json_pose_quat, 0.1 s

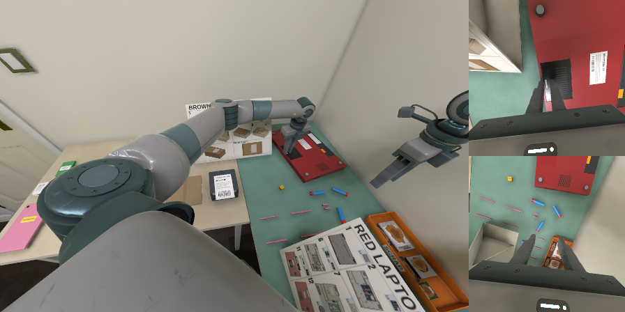R 619 -136 243, 0 0 -100, 87 -50 0, 60. L 737 205 43, -1 1 -100, 87 -50 -1, 16. Base. Head 40 49. Camera 117 50 658, 50 43 -75, 64 -76 0
{"right": {"position": [0.619, -0.136, 0.243], "rotation": [0.003, 0.865, 0.502, 0.000], "gripper": 0.060}, "left": {"position": [0.737, 0.205, 0.043], "rotation": [0.005, -0.866, -0.500, 0.003], "gripper": 0.016}, "base": [0.000, 0.000, 0.000], "head": [0.701, 0.849]}

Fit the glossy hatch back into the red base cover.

{"right": {"position": [0.619, -0.135, 0.243]}, "left": {"position": [0.737, 0.205, 0.045], "rotation": [0.006, -0.866, -0.500, 0.003]}}
